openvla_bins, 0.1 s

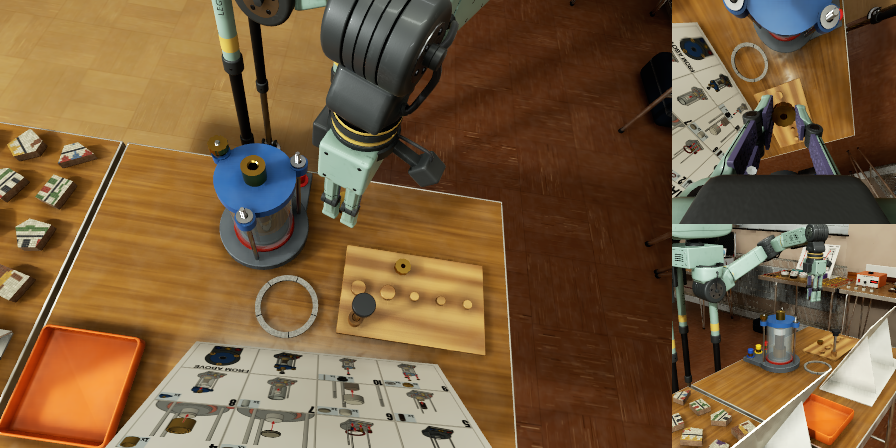R 15 -31 487, -8 42 90, 47 -78 41, 27. Base. Camera 1457, 8 -42 -90

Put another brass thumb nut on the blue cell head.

118 127 127 129 121 115 37 128 128 128
